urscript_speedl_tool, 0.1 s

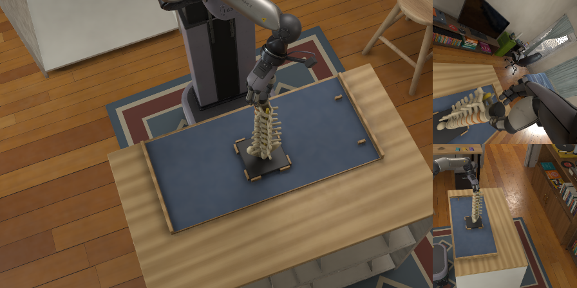R 21 1304 754, 0 100 1, -71 1 -70, 34, tips 12 16 105, 20 63 106, 5 63 106, -9 35 50. Base. Camera 2475, -7 90 43, 100 7 0

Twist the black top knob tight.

speedl(in_tool([-0.004, -0.002, -0.003, 0.00, 0.00, -2.12]), a=5)
rq_move(148)
set_thumb([0.000, 0.000, 0.000])
set_index([0.000, -0.013, -0.010])
set_middle([0.000, 0.000, 0.000])
set_ring([0.000, 0.000, 0.000])
set_base([0.000, 0.000, 0.00])
